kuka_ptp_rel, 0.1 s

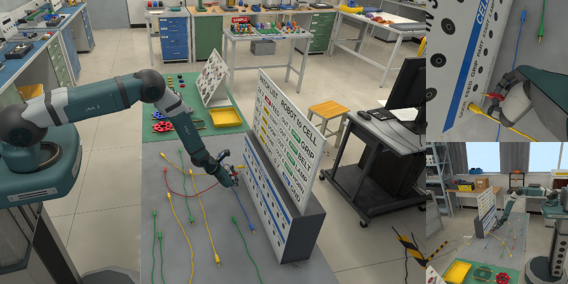R joints -8 76 84 -18 128, 717 112 70, 71 58 -40, 8 -63 -78, 2, tips 18 35 106, 21 57 109, 6 45 63. Torso joints 822. Base. Camera 354 -718 889, 24 78 -58, 96 -29 1

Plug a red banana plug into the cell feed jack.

PTP_REL {A1 0.09, A2 0.42, A3 -0.97, A4 0.55, A5 -0.07}
GRIP(0.0)
